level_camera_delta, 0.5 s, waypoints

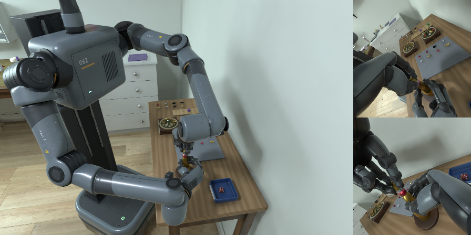R 34 603 531, -28 26 93, 96 0 29, 16, tips 16 29 124, 25 60 124, 6 62 124, -14 43 56. L 31 543 533, 0 100 0, 27 0 -96, 4, tips 18 -36 123, 24 -58 124, 6 -56 124, -13 -41 58. Base. Camera 1441, 0 59 81, 100 0 0

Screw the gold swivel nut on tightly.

R500501499500500500485t501532488i499485494m500482492r500500500 L500499499500568500496t502478491i499511496m500510495r500499499
